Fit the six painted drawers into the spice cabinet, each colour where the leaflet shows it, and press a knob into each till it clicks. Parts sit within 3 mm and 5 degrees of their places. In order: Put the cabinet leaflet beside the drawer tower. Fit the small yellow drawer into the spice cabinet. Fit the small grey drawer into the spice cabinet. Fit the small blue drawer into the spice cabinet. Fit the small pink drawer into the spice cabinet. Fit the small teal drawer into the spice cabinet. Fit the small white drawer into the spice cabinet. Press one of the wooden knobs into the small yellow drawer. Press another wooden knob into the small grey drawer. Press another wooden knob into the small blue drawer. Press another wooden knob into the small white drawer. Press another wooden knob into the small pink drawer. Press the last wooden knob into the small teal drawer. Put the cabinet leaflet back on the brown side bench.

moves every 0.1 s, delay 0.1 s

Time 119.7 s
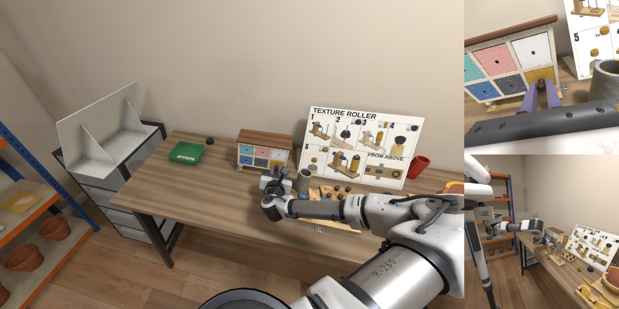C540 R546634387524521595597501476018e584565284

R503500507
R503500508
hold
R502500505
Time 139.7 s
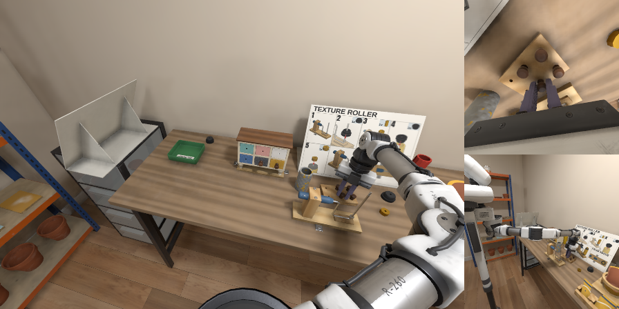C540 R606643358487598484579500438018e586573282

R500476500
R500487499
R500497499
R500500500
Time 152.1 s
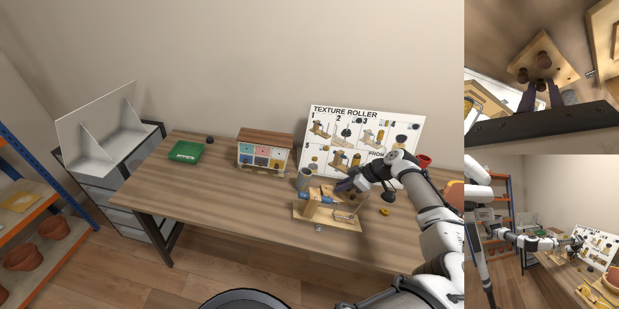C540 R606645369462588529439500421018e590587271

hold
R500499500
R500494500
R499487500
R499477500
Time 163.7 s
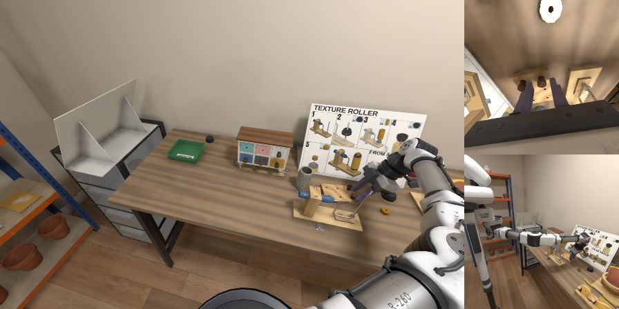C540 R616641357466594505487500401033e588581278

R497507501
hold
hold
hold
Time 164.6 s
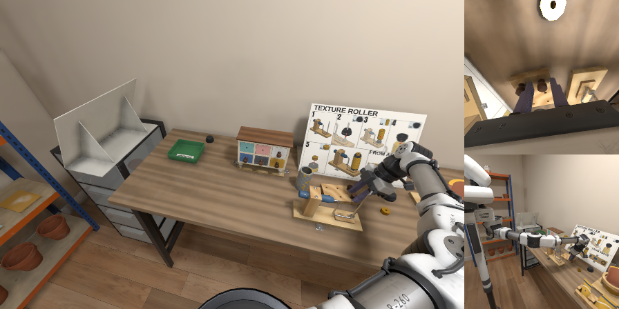C540 R615644357466594504487500401023e588582278

hold
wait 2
R500497500
R499491499
R500482499e501488497
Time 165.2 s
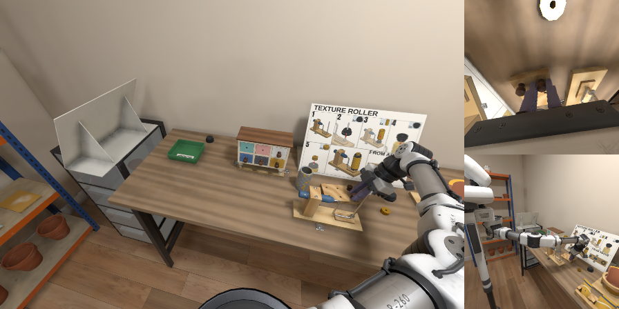C540 R615643357466594505487500401018e588582277

R501473499e500483498
R500475500
R500487500
hold
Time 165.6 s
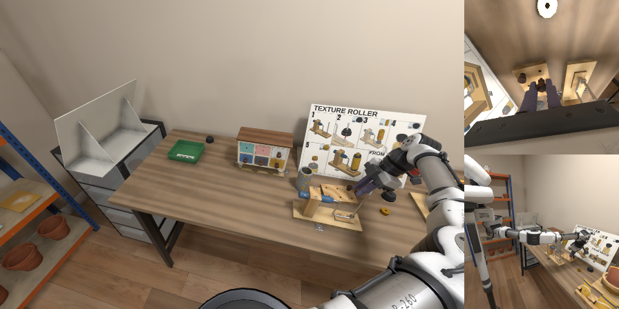C540 R616634357466594505486500401018e589577277

hold
hold
R493498501500498498500
R485495503500496495500
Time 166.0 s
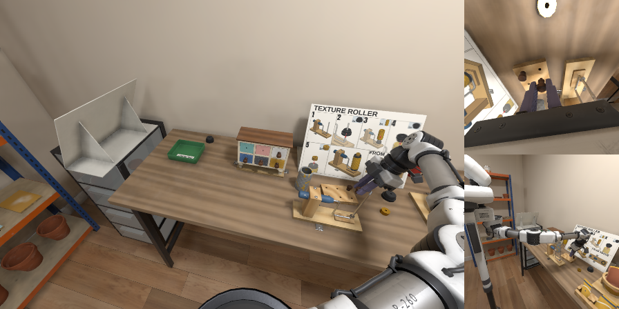C540 R616634357466594505487500401018e588577277

R474486505500492491500
R466476506499488488500e501474489
R460468507500485484500e499465491
R458466507501483482500e496463494
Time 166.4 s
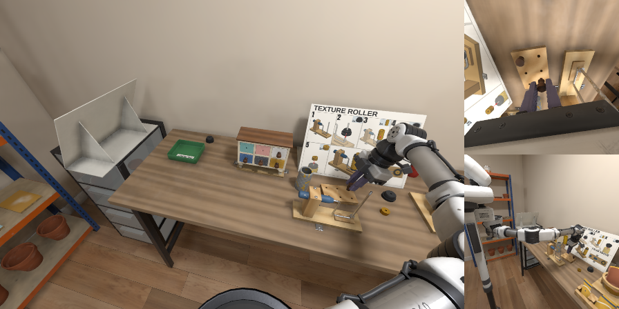C540 R606629359477597501497500400018e589571273

R456467507502482481500e494464495
R455470508503481480500e492465497
R454476508505479479500e492468498
R453484508507478479500e494481499
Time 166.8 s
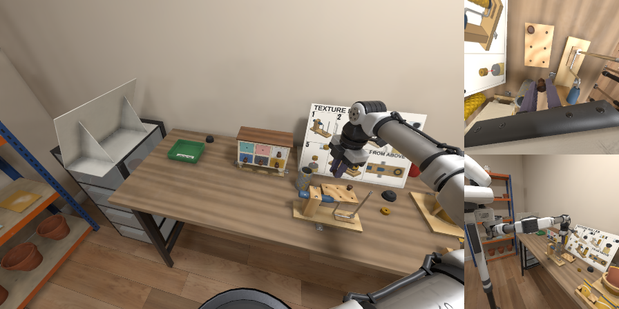C540 R588615362505600502523501403018e587556271

R453490510509478479500e497493501
R455497511511478480500e500505504
R455502511513478480500e502510506
R455507511515478481500
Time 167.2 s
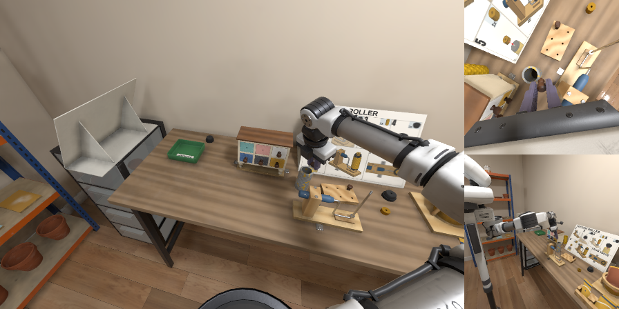C540 R569610365531593520552500415018e586551271

R455510512516478482500
R456512513517478484500
R456511515518477486500
R457510517519477487500
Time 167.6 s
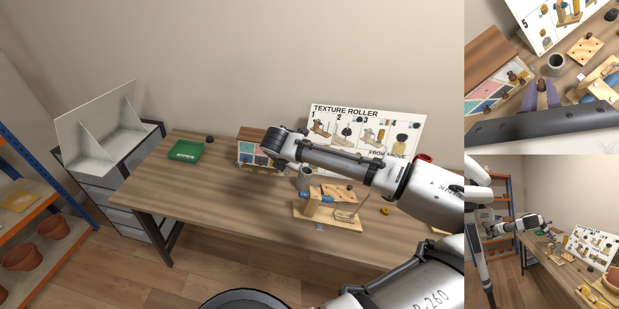C540 R548615371542572555579500438018e585555277

R459508520520478488500
R463505521521479490500
R472501524520480493500
R482498525517483495500
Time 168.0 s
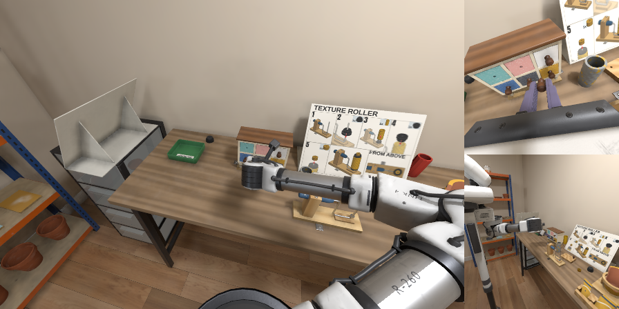C540 R532618379530546583594500466018e585563282

R494497521511489497500
R501498515
R504499510
R503500506
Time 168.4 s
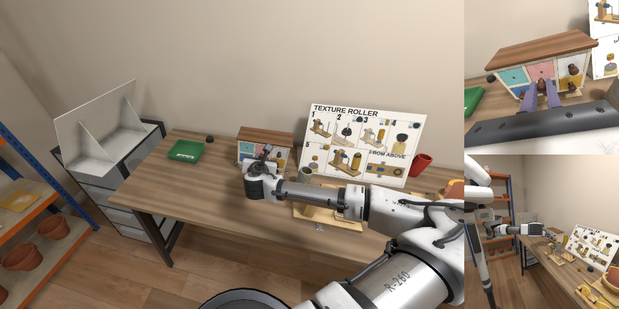C540 R529617387520534592598501478018e585567282

R502500503
hold
hold
hold
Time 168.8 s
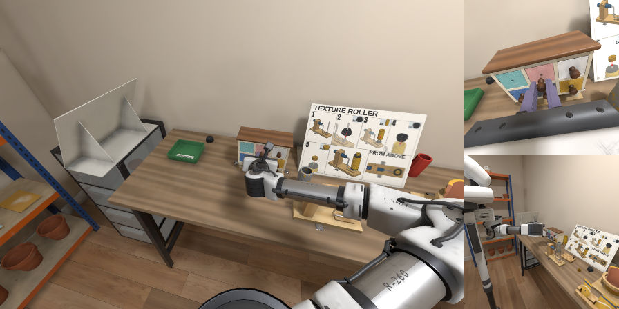C540 R529617388520534592598501478018e585567283

hold
R501500503
R501500505
R502500506501501500500
R502500504
R501500503
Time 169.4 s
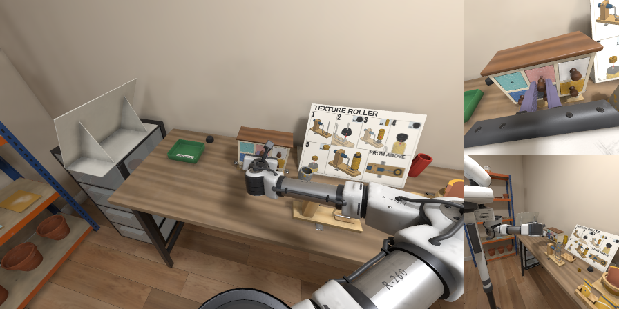C540 R530617389521534592597501478018e585567283

R500500503
R501500503
R501500503
hold
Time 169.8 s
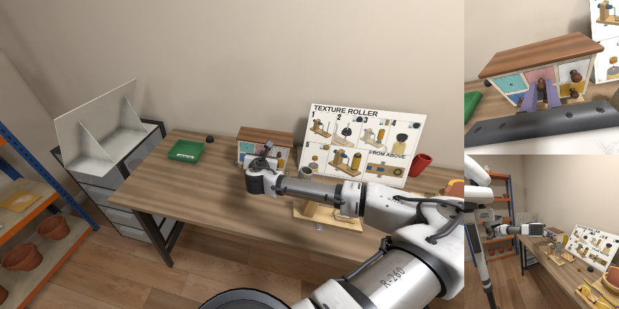C540 R530617391521534592597501477018e585568284

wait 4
R502499504
R502499506
R503499508
R503499508
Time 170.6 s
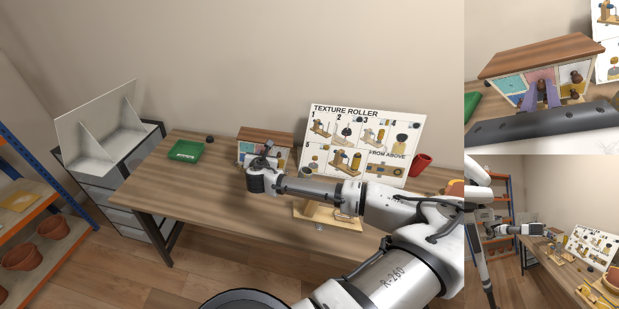C540 R531617391521534592597501477018e585567284

R503499507
R502499505
R501500503
R501500500
R500500497
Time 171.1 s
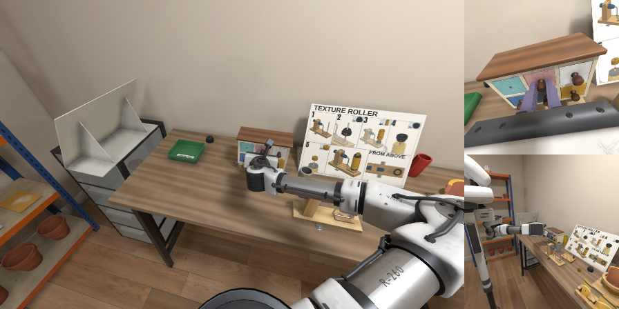C540 R531617392521534592597501477018e585568285

R499500495
hold
hold
hold
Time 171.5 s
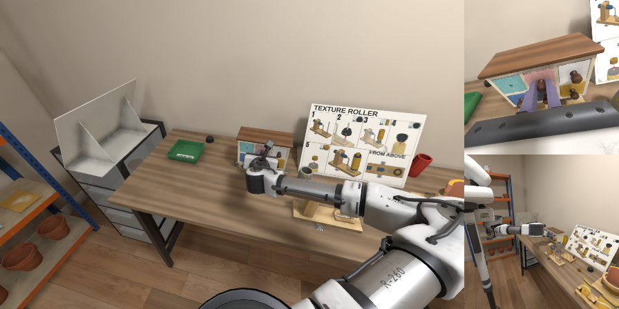C540 R531617391521533592597501477018e585568284

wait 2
R501500503
R502499506
hold
R501500501500500500514
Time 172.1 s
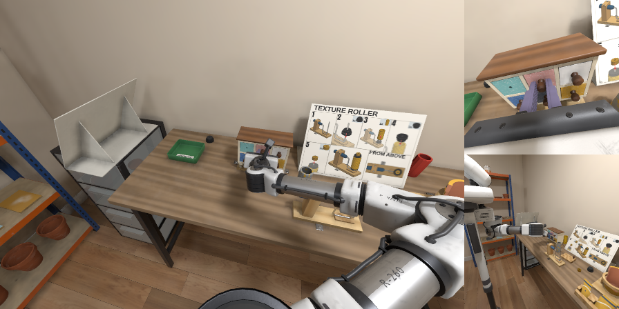C540 R531617392521534592597501477018e585567284

hold
hold
hold
hold
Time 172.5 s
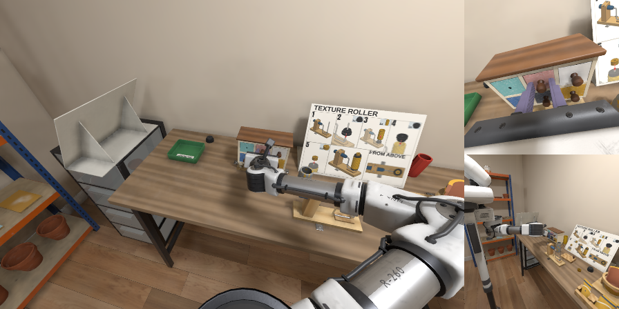C540 R531617392521533592597501477032e585568284

hold
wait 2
R498500496
R497500490
R497501480499501503500
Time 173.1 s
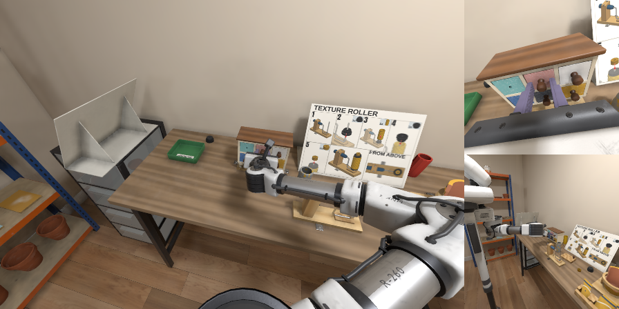C540 R531617391521533592597501478032e585568284

R500500473497502508500
R513497471493504518500
R527492474490507526500
R540490479488510530500
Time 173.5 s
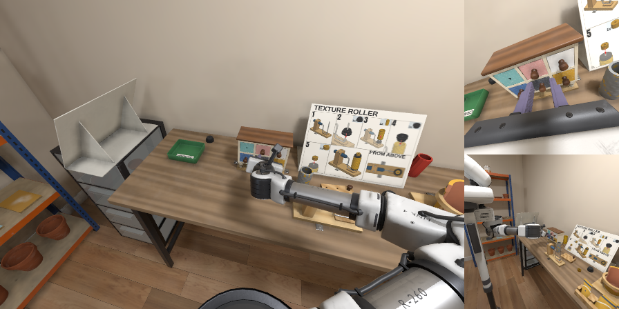C540 R535616379517546587593520471032e590566270

R546490484488511530500
R552492489487512529500
R554493491487512528500
R556496492487514527500
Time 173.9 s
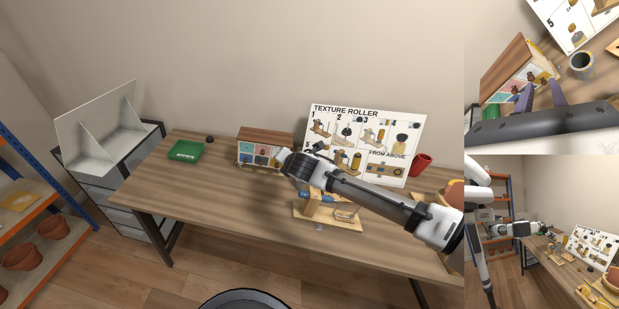C540 R553613374509564577575546453032e591559254

R557499492486515525500
R557502493485515524500
R557504493485516523500
R556508493484517523500e505518509
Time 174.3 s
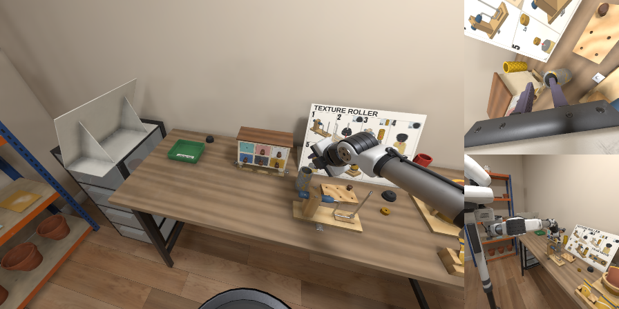C540 R577612371498579562544556430032e590554247

R554510492483518522500e503515517
R553513493482518520500e501512525
R552515495482519519500e500512534
R551519495481520518500e497512541
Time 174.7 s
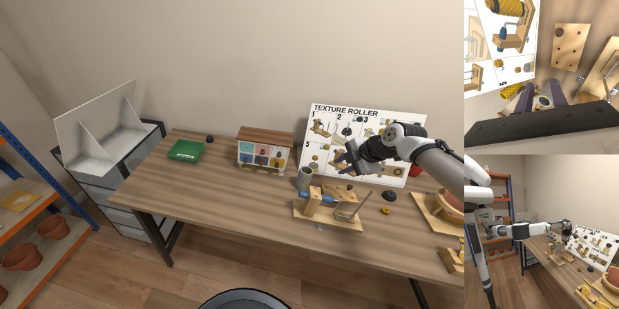C540 R602617368484590541503542409032e592562257

R549524494480521516500e494515548
R541527495480520514500e491519553
R531528497480519512500e486521557
R517527499484515509500e485520548
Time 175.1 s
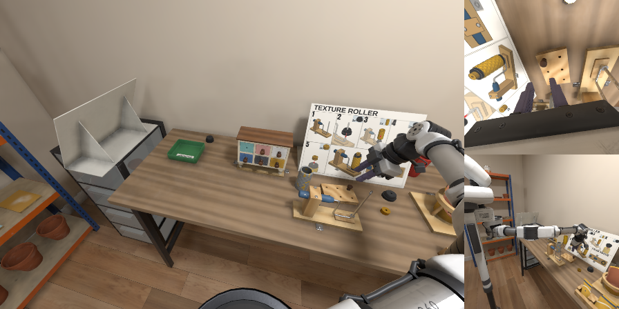C540 R619628366472594521471512405032e588570278

R505525500488510505500e487516533
R500517501494506502500
R498510501
R499505500
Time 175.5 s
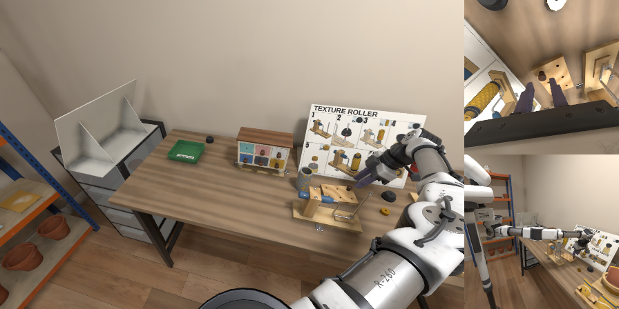C540 R620635367468594514461500408032e585575286

hold
hold
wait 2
R500502501
R499505501
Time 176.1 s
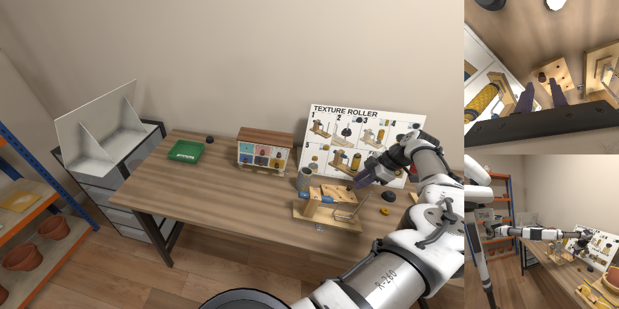C540 R620636367469594514461501408032e585575286

R497510501
R495514501499500500500
R495515501
R495514502
